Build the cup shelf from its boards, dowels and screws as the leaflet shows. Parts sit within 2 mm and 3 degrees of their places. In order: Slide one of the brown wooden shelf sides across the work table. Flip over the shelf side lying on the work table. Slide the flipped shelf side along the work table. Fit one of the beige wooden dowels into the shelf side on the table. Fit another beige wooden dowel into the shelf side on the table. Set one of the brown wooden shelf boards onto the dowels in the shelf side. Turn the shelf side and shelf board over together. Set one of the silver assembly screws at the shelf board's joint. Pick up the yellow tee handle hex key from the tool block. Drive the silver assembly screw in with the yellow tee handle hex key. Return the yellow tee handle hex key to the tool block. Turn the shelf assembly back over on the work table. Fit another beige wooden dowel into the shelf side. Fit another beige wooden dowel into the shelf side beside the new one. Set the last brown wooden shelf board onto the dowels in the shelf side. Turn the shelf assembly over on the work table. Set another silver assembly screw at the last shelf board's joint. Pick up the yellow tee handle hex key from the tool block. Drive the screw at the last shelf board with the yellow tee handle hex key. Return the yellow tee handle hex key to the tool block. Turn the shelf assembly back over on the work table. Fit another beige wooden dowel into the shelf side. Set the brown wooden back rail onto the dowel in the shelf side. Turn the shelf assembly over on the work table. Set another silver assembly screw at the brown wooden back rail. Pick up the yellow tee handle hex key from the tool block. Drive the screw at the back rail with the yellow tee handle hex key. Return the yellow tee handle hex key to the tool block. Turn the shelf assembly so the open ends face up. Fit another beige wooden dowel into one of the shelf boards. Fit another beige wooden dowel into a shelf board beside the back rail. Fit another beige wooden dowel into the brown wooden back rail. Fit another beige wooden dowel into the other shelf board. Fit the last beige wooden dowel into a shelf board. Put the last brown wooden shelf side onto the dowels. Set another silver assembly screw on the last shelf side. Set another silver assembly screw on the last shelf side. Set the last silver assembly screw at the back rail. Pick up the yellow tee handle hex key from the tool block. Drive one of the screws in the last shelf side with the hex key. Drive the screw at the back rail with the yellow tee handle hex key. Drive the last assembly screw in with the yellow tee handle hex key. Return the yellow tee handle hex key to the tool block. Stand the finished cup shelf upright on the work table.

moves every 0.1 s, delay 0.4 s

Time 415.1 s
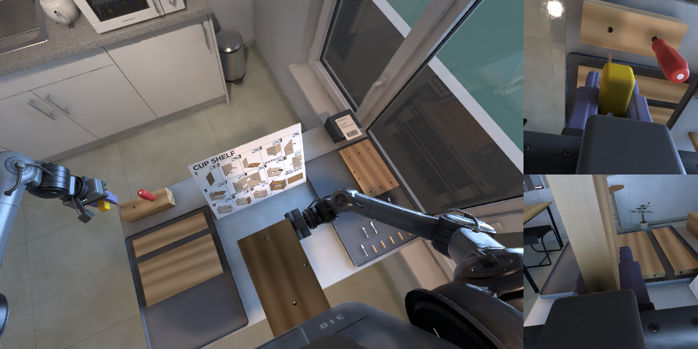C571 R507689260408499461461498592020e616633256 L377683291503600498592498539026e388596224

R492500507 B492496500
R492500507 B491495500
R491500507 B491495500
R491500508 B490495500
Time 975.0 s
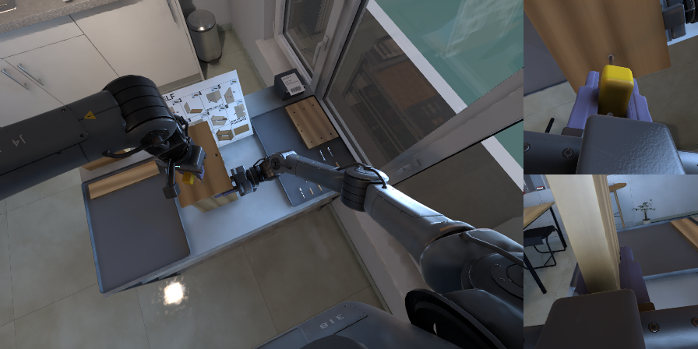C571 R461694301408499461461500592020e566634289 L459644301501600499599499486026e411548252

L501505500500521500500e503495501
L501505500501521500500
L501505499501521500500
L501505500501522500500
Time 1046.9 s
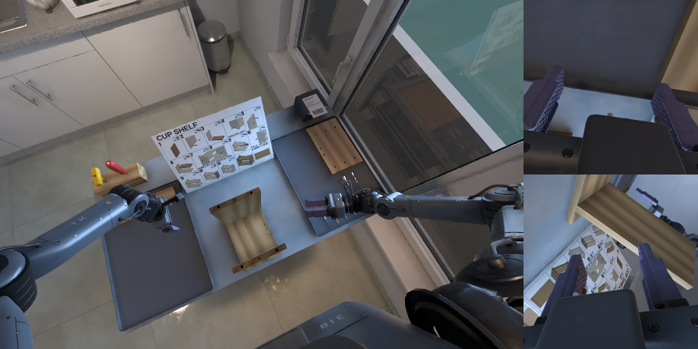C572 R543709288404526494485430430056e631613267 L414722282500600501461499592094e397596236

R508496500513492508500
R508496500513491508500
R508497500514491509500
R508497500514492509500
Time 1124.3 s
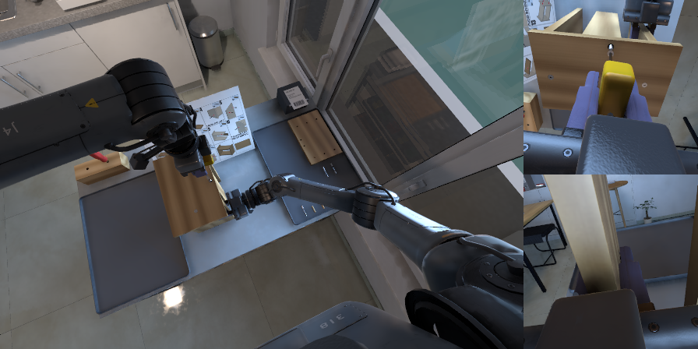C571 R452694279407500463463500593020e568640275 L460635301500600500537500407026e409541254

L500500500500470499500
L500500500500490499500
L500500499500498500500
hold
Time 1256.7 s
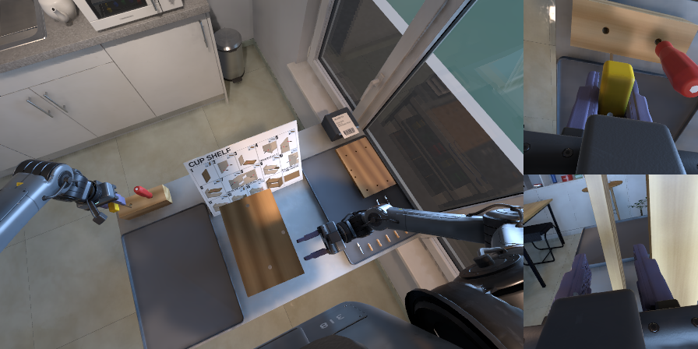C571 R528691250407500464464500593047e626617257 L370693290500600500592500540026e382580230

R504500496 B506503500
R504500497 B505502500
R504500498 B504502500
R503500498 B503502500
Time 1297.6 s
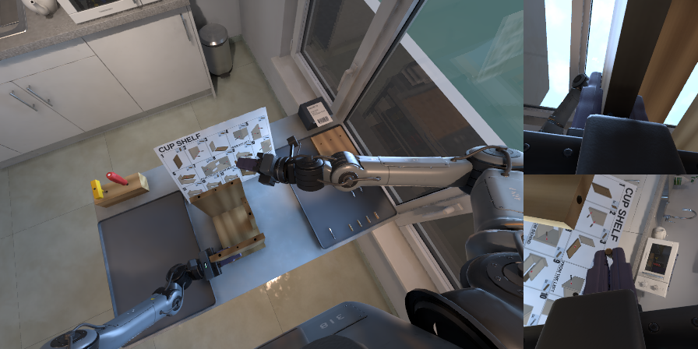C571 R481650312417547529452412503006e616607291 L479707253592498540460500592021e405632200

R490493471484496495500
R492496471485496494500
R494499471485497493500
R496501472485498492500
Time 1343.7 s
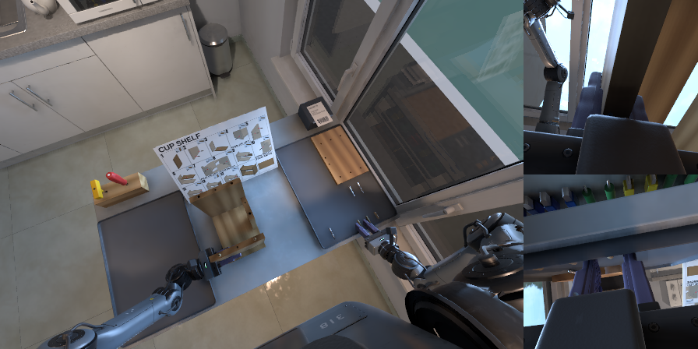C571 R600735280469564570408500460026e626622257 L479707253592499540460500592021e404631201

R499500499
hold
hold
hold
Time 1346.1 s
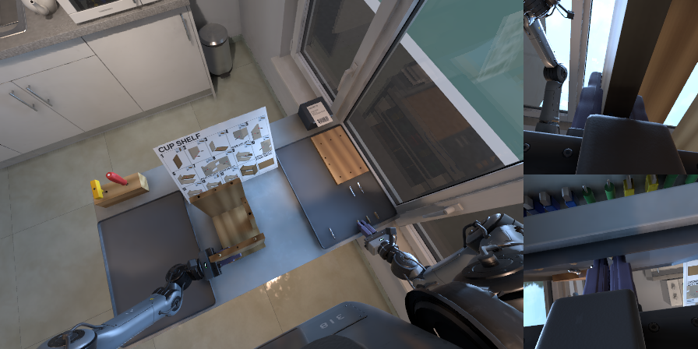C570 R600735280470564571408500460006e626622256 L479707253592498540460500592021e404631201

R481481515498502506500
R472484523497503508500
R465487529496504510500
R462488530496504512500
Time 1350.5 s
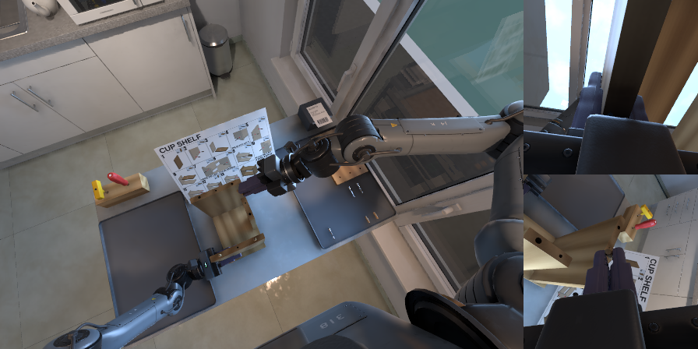C570 R489640289421558480438425525006e618587304 L482708254591498541459500591021e409632200

R506505494489502486500
R506505496489502486500
R505506496490503487500
R505506497490504487500
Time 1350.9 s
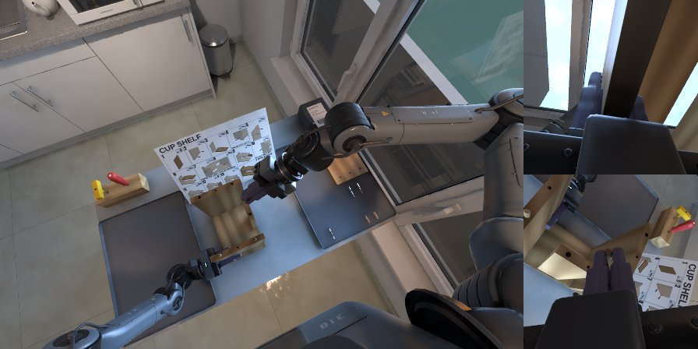C570 R491642285433567468426444537006e612585308 L482708254591498541459500591021e408632200

R505505497490504487500
R504505497490504487500
R503506497491504488500
R501509497493503490500
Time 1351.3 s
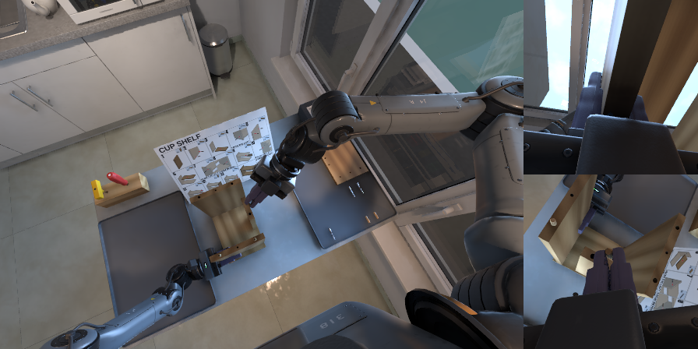C571 R491644282446574459419468548006e603583310 L479708253592498540460500592021e405632201

R499515497495502494500
R497520497498501497500
R497518498
R498513499500500499500
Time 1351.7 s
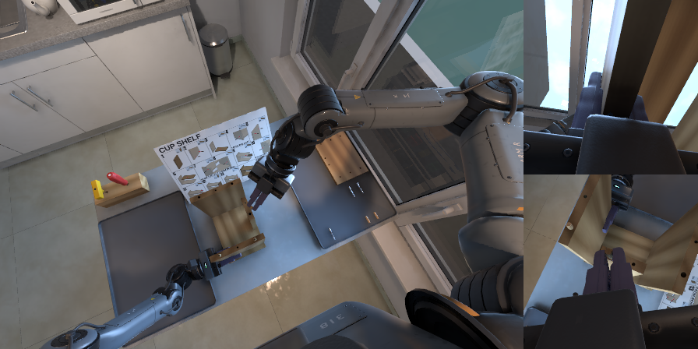C571 R493646280458576451418492557006e596584313 L479708253592498540460500592021e405632201

R499508500
R500505500
hold
hold
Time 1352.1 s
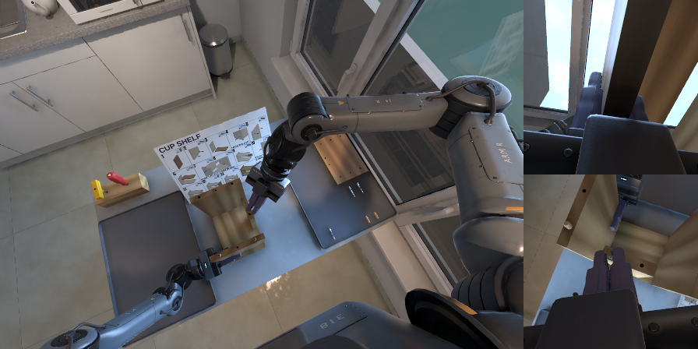C571 R492654279462577448419500559006e592587314 L479708253592498540460500592021e405632201

hold
hold
R499501500499500500500
R498501501
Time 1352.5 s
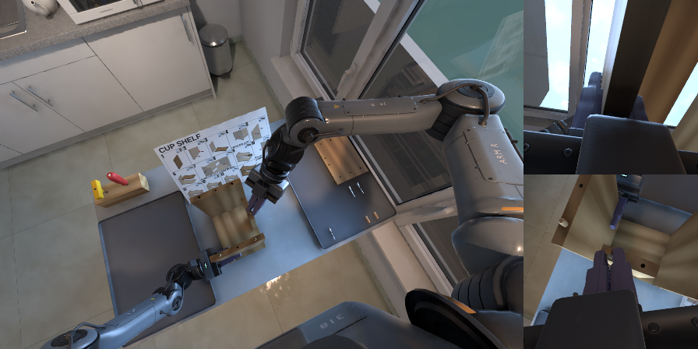C571 R492656279463577448419500559006e591589313 L479708253592498540460500592021e405632201

R499501501499500499500
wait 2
R499500500
R499501500
hold
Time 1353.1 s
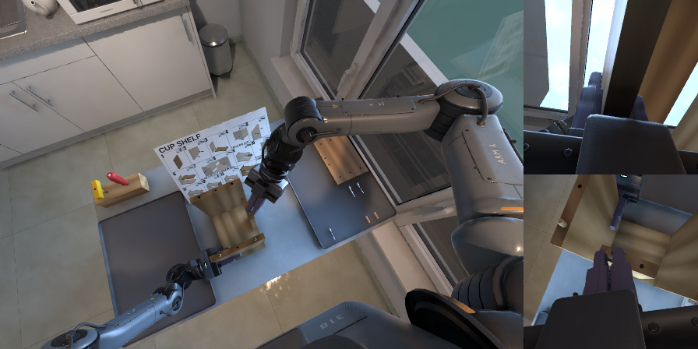C571 R492657279463576447419501559006e590589314 L479708253592498540460500592021e405632201

R500501500
R500502500
R500502500
R500502500
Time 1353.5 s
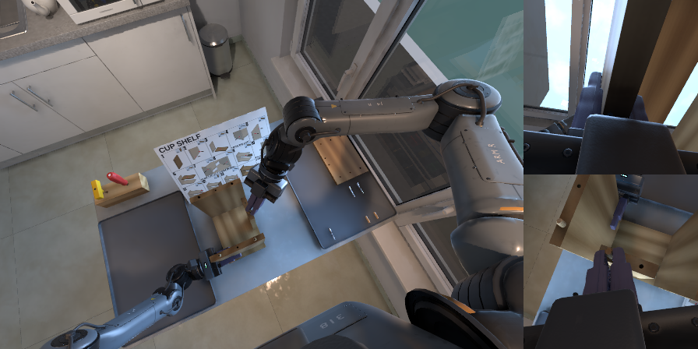C571 R492657279463576447419502559006e590589314 L479708253592498540460500592021e405632200

hold
R500501500
R501502501
R501502501
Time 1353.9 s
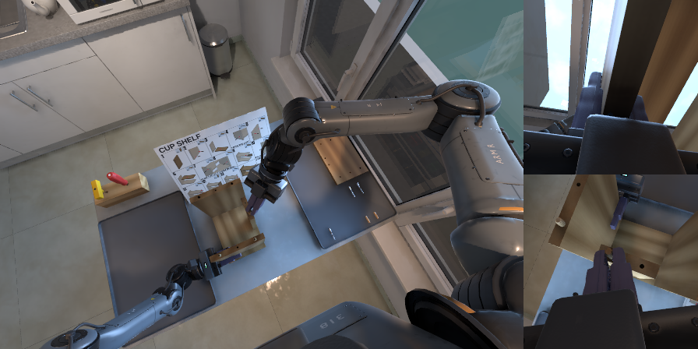C571 R492658279463576447419502559006e590589314 L479708253592498540460500592021e405632201

R500503501
R500503500
R501504500
hold
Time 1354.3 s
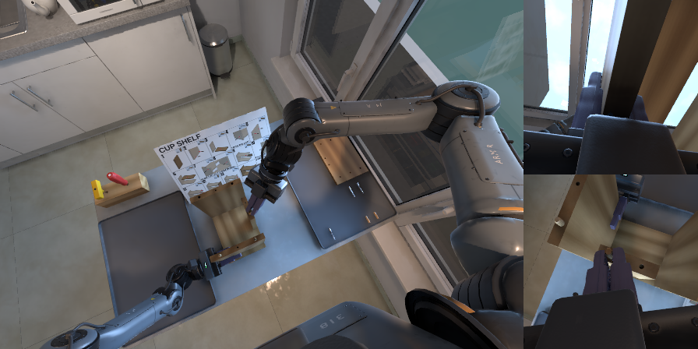C571 R492658279463576447419502559006e590590313 L479708253592499540460500592021e405632201

R500504500
R500504500
R500504500
R500504500
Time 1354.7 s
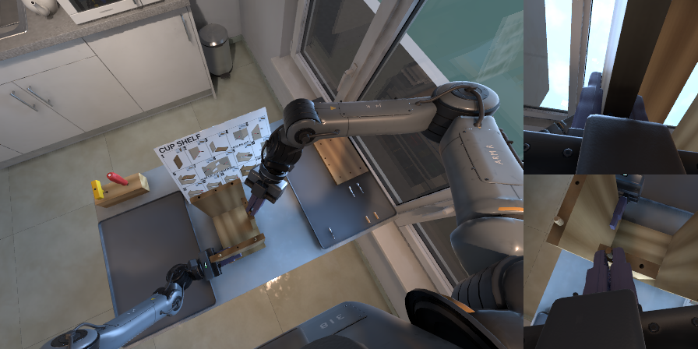C570 R492659279463576447419501559006e590590313 L479708253592498540460500592021e405632200

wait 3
R501503501501500499510
R500502501
R500501500
R500500501
hold
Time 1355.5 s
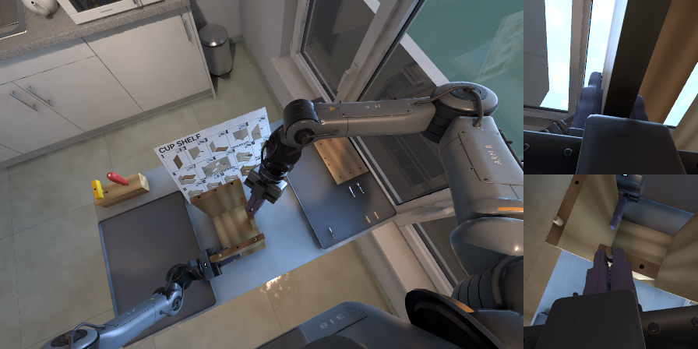C570 R492659279463576447419501559006e590590313 L479708253592498540460500592021e405632200

R499499502e500495501
R501494503501501500500
R503490505502501499484
R502491502506500496500
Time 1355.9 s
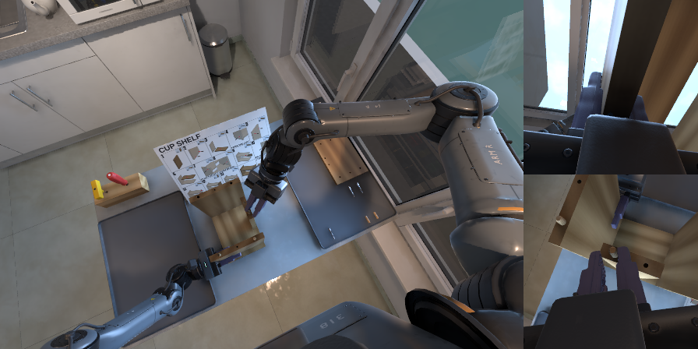C571 R492659279463577447419502559016e590590313 L479708254591498541459500591021e405632200

R499493498510499493500
R498495496512499491500
R499495495514500491500
R498495495515500491500
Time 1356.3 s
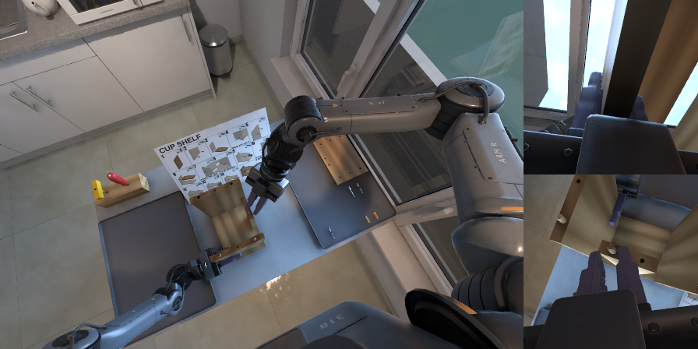C570 R493657280464579450420501559016e590588314 L479708254591498541459500591021e405632200

R498496496514500491500e464480508
R499498497510500493500
R500501499506500495500e480486503
R499504499503500498500
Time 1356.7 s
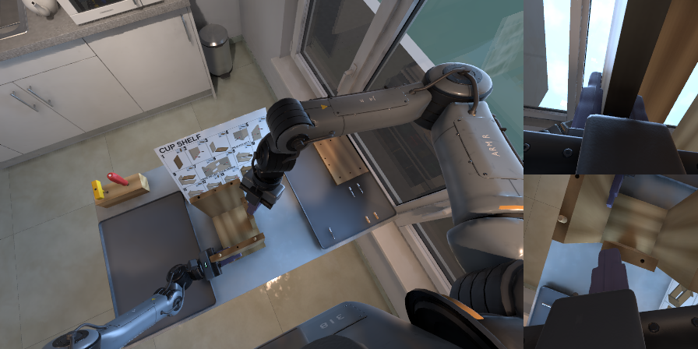C570 R492654279476591466419500559000e582583317 L479708254591498541459500591021e405632200

R499505499
hold
R500501500
hold
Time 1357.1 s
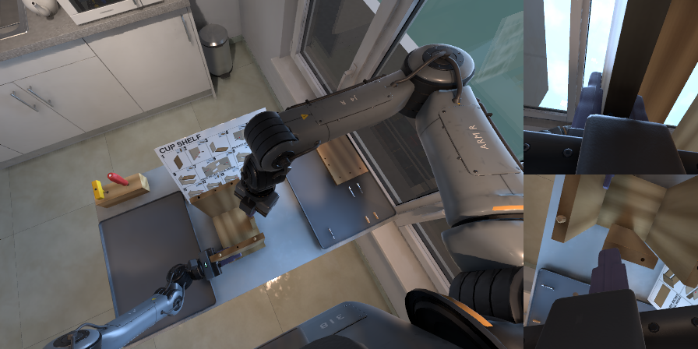C570 R494654278485597479419500558000e572576321 L482708254591498542458500591021e409632200

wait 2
R499501500
R498501501
hold
R499500500
hold
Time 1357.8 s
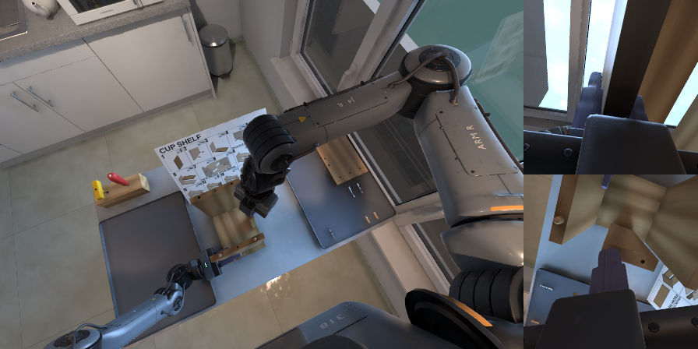C570 R494655278484597479419499558000e571576321 L482708254591498542458500591021e409632200

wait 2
R500502500
R500504500
R501507500
R501510500500500499500
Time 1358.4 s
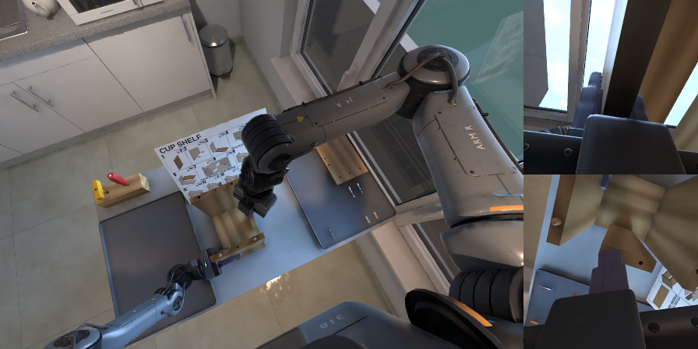C570 R493655278484597479419499558000e570577321 L482708254591498542458500591021e409632200

R501511500
R501512500
R501513499
R501514499
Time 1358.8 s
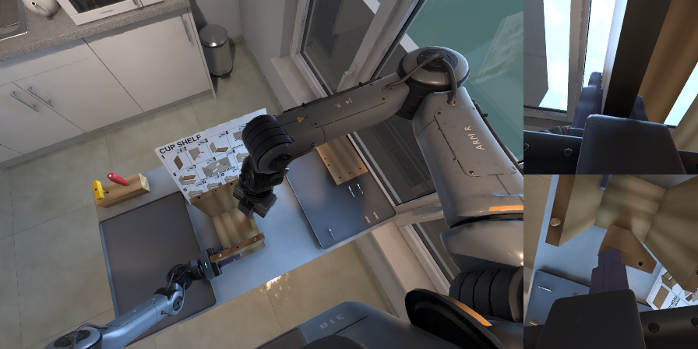C570 R493656278484596479419499558000e571577321 L482708254591498542458500591021e409632200

R501514499
R502514499
R502515499
R502515498
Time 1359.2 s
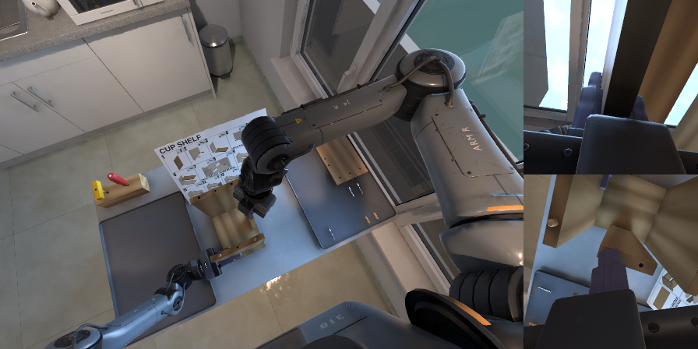C570 R493658278484596479419500558000e570578321 L482708254591498542458500591021e409632200

R502515498
R502516498
hold
R502516498
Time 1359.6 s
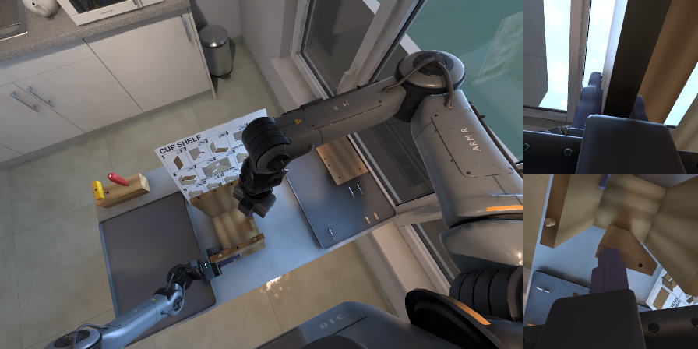C570 R493658279484596479419499558000e570579320 L482708254591498542458500591021e409632200

hold
hold
R501499498
R502497498
R501491499
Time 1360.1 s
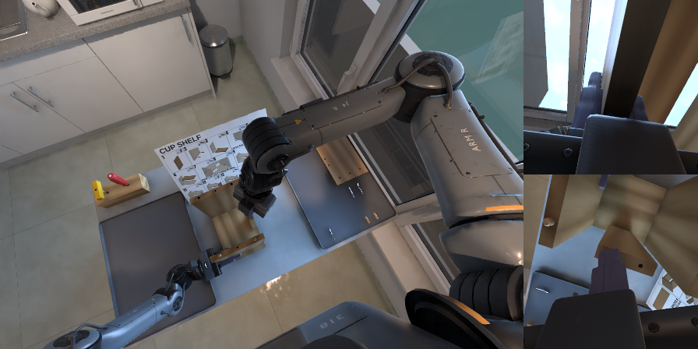C570 R493659279484596478419499558000e571579320 L482708254591499542458500591021e409632200

R501485500e500484502
R500488501
hold
hold
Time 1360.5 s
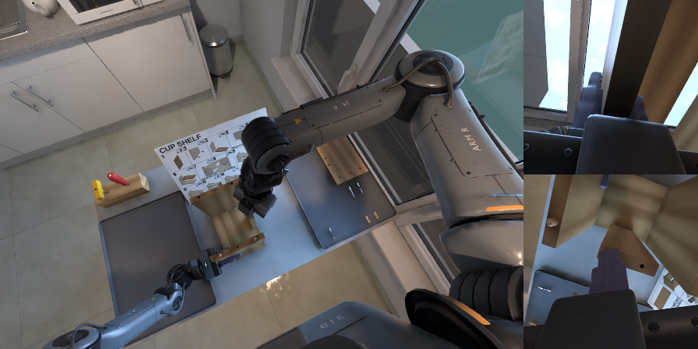C570 R494658278485597479419500558000e570579321 L482708254591499542458500591021e409632200

hold
hold
R505503505501499500500
R511507511502498501500
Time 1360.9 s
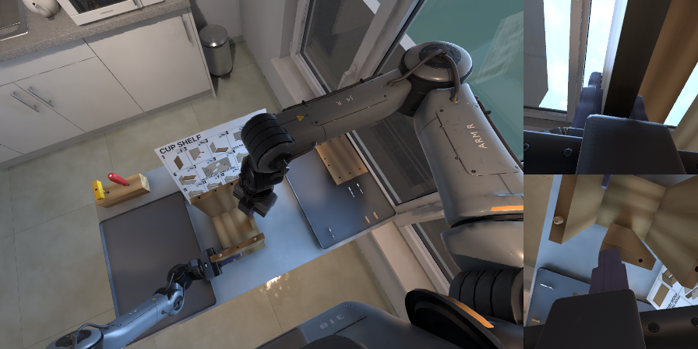C570 R494655278485597479419500558000e570575321 L482709254591499542458500591021e409633200

R521513519504497501500
R528517526506496501526
R532519528507495502500
R533521527507495502500e539502493
R534524524506494503500
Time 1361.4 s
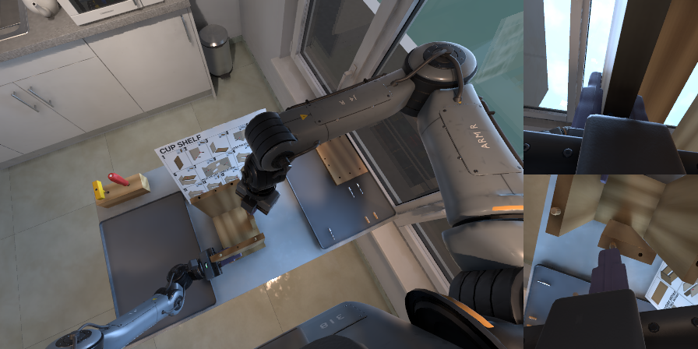C570 R496656281485597480418499557000e573575321 L482709254591499542458500591021e410633200

R534525522506493504500
R535527518506492505500
R533529514505492506500
R529532509505491507500
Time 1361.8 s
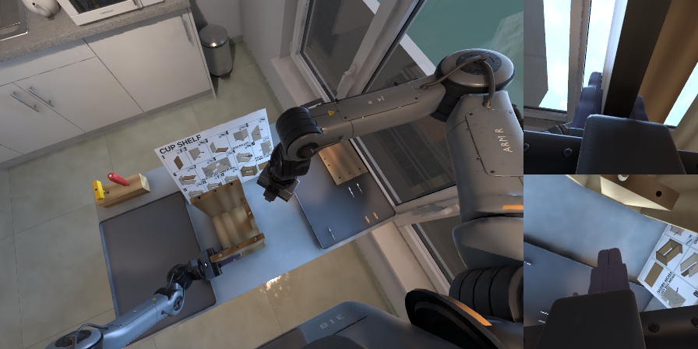C570 R509664293483598488414491551006e589577319 L482709254591499542458500591021e409633200

R525535506506490509500
R523538504507490510500e530508478
R520539503509491510500
R518539503511491510500
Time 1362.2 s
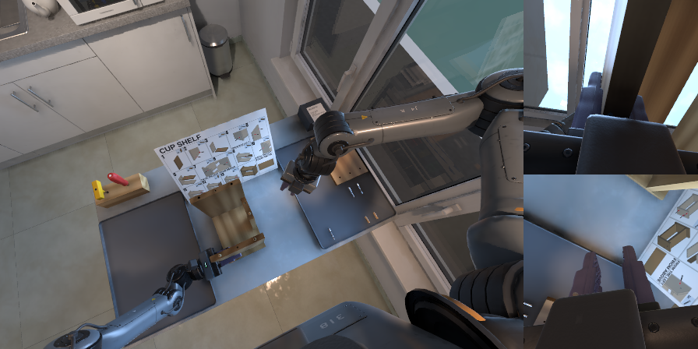C570 R524676301477597494410481539026e608580311 L482708254591498542458500591021e409632200

R519539501512491509500
R519536501513492508500
R520533501514494507500
R522531501515494506500
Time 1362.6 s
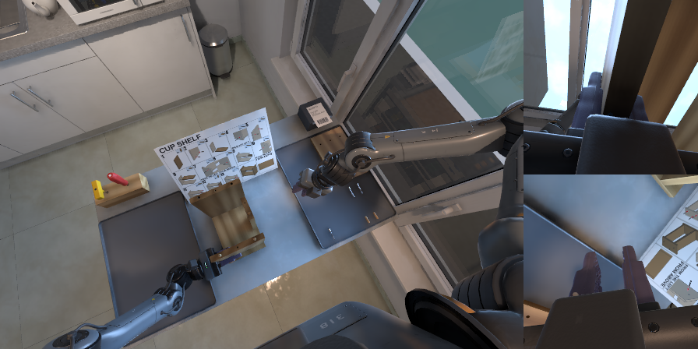C570 R535692304464593500409465522026e621584302 L482708254591499542458500591021e409632200

R523528500516494504500
R525524499516496502500
R527521497515497501500
R529519496516497500500e498516491
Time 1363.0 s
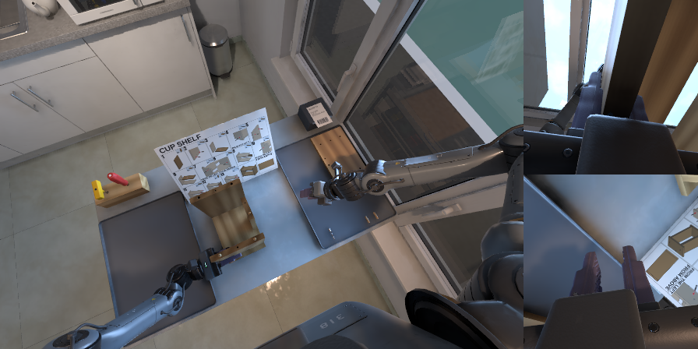C570 R544709304453588512412453503026e627590295 L482708254591498542458500591021e409632200

R532517494516497499500e500518487
R536514492516498497500
R541512490516498495500
R543509488515499494500
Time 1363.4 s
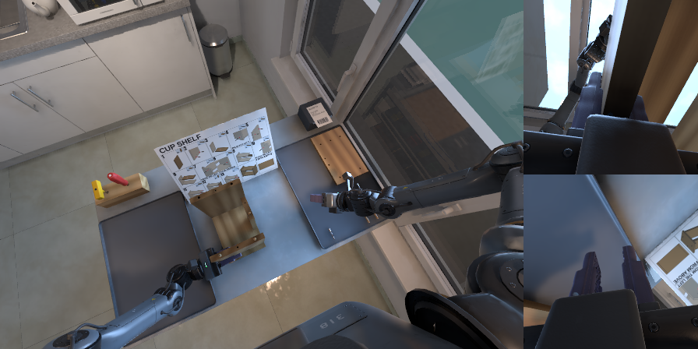C570 R556720304449581528414451486026e628597290 L482708254591498542458500591021e409632200

R543506487514499493500
R543503485513499492500
R543500484512499491500
R543498482511499490500e509508476
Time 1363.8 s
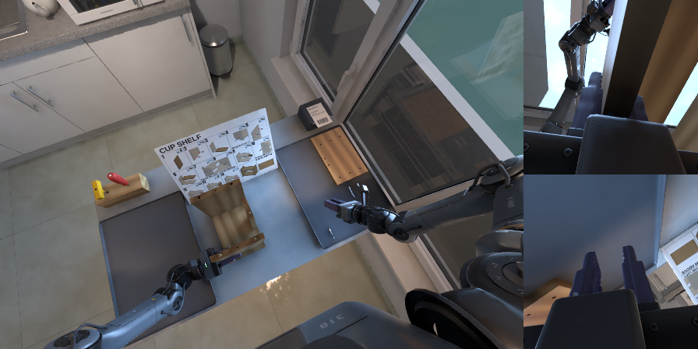C570 R573726301451575545413461471026e629604283 L482708254591498542458500591021e409632200

R543497483511499490500
R541498484510500491500e506508475
R533502487508500493500
R523510490505500495500
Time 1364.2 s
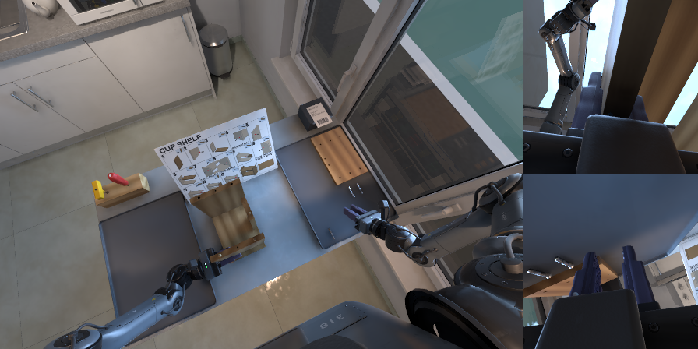C570 R592728295459570559410478463026e631610276 L482708254591498542458500591021e409632200

R512517494503500497500
R505517497
R502514498
R501509500
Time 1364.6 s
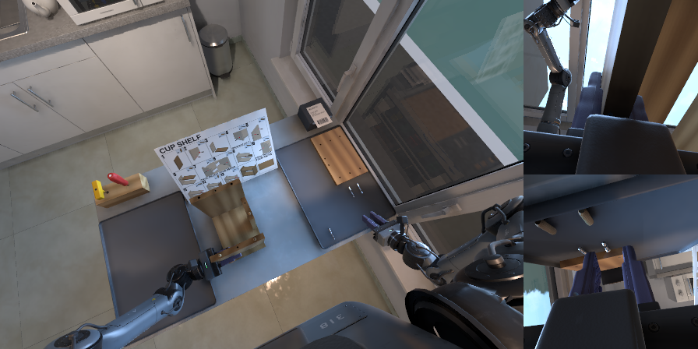C570 R610727288467565568409496460026e634613265 L482708254591498542458500591021e409632200

R500505500
hold
hold
hold
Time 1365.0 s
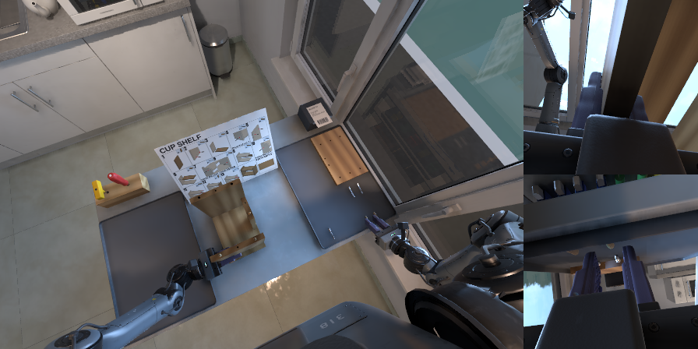C570 R614734286469564570409500459026e630620259 L482708254591498542458500591021e409632200

hold
hold
hold
hold
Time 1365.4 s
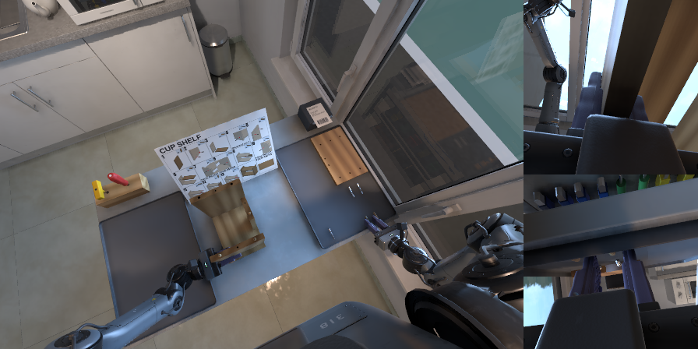C570 R614735286469564570409500460026e629621259 L482708254591498542458500591021e409632200

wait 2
R500501500
R499502500
R498502500
R498501500
